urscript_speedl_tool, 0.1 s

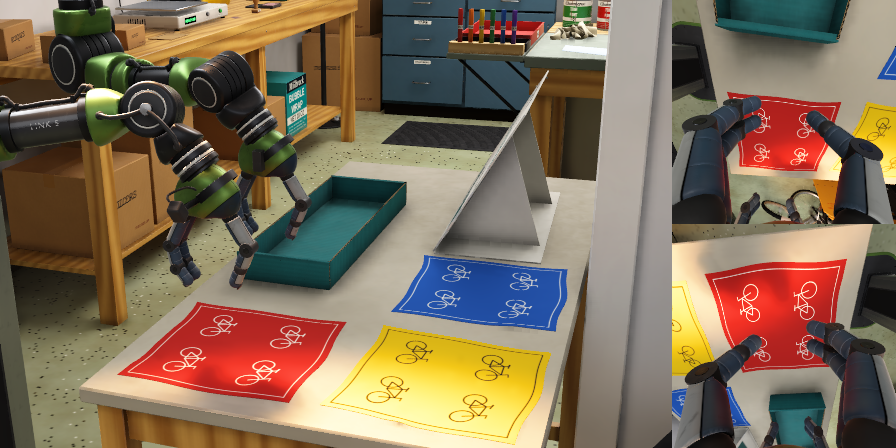R -174 489 1177, 0 100 0, -95 0 32, 49, tips 0 -34 145, 12 32 147, -12 33 146. L -108 489 1363, 0 100 0, 95 0 -32, 50, tips 0 34 145, 12 -33 147, -12 -33 147. Base. Camera 621, 0 34 94, 100 1 0

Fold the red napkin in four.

speedl(in_tool([0.000, 0.000, 0.000, 0.00, 0.00, 0.00]), a=5) # right
rq_move(155) # right
set_thumb([0.000, 0.000, 0.000]) # right
set_index([0.000, 0.000, 0.000]) # right
set_middle([0.000, 0.000, 0.000]) # right
speedl(in_tool([0.000, 0.000, 0.000, 0.00, 0.00, 0.00]), a=5) # left
rq_move(154) # left
set_thumb([0.000, 0.000, 0.000]) # left
set_index([0.000, 0.000, 0.000]) # left
set_middle([0.000, 0.000, 0.000]) # left
set_base([0.042, -0.103, -0.01])
